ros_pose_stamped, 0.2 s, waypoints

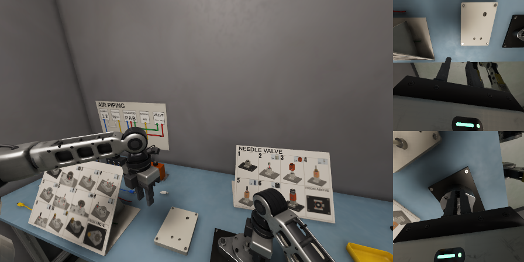R 436 11 70, 0 0 -100, -100 0 0, 9. L 328 357 213, 0 0 -100, 0 -100 0, 35. Base. Camera 121 46 563, 82 47 -33, 49 -87 0
right_pose: {position: {x: 0.4365, y: 0.0113, z: 0.0699}, orientation: {x: -0.708, y: 0.707, z: -0.001, w: 0.002}}
right_gripper: {position: 0.0088}
left_pose: {position: {x: 0.3284, y: 0.3571, z: 0.2128}, orientation: {x: 1.000, y: 0.000, z: 0.001, w: 0.002}}
left_gripper: {position: 0.0353}
base: {forward: 0.0000, left: 0.0000, turn_left: 0.000}

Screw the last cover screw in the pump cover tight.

right_pose: {position: {x: 0.4354, y: 0.0118, z: 0.0699}, orientation: {x: -0.670, y: 0.743, z: -0.001, w: 0.002}}
right_gripper: {position: 0.0000}
left_pose: {position: {x: 0.3282, y: 0.3571, z: 0.2128}, orientation: {x: 1.000, y: 0.000, z: 0.001, w: 0.002}}
left_gripper: {position: 0.0348}
base: {forward: 0.0001, left: 0.0000, turn_left: 0.000}
